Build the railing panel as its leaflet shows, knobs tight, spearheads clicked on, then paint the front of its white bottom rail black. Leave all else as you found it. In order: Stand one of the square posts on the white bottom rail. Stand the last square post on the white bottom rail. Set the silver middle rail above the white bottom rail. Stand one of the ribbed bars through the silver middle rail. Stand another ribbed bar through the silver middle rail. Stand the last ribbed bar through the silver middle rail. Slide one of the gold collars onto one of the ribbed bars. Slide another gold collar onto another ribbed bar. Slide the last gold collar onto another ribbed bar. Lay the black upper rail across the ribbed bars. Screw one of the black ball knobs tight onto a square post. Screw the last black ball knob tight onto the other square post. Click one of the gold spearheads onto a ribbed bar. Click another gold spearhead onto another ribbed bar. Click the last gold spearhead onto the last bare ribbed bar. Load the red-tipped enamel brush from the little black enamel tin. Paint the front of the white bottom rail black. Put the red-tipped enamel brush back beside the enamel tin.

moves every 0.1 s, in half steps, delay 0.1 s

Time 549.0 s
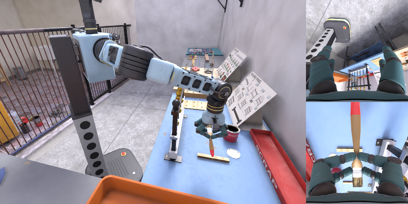C529 R557609371500600500403500525001t519491608i519508608m481517608r481483608e486527362 L425579601520592468585500553112t518566631i519434631m481434631r481566631e351518577

B519473500
R507508495 B526462501
B531454501
B535449501
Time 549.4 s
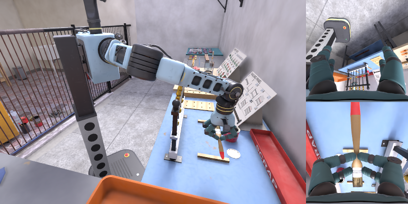C529 R567608366501600500403501525001t519491608i519508608m481517608r481483608e497527357 L435579596520592467585500553112t518566631i519434631m481434631r481566631e362518572

B536447500
B536448501
B533451501
B529457501
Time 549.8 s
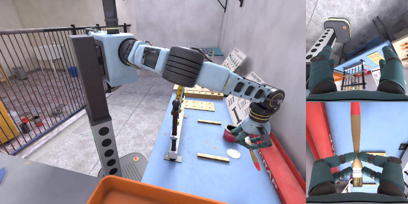C529 R592610355500600500403500525001t519491608i519508608m481517608r481483608e521527346 L460579585520593468585501553112t518566631i519434631m481434631r481566631e385518561

B523466500
B517477500
B509488500
hold
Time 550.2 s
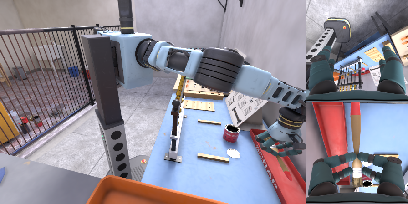C529 R609610347500600500403500525001t519491608i519508608m481517608r481483608e537526338 L477579576520593468585501553112t518566631i519434631m481434631r481566631e401518553

hold
hold
hold
hold
